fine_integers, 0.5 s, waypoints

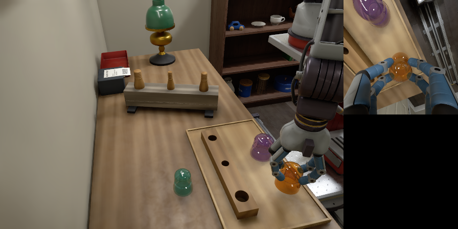R 550 445 88, 0 0 -100, -88 48 0, 29, tips 20 -22 145, 18 23 146, -18 22 145, -18 -23 146. Base. Camera 896 782 566, -15 -79 -59, -98 21 -5
54953,44547,8795,-16061,26997,-28,2934,1954,-2205,14540,1842,2329,14574,-1842,2163,14535,-1842,-2320,14558,0,0,0

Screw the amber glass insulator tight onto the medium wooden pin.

57942,27270,18043,-17145,26291,-2,1451,1853,189,13540,1842,-1267,12874,-1842,-1132,12936,-1842,1176,12859,0,20,-1
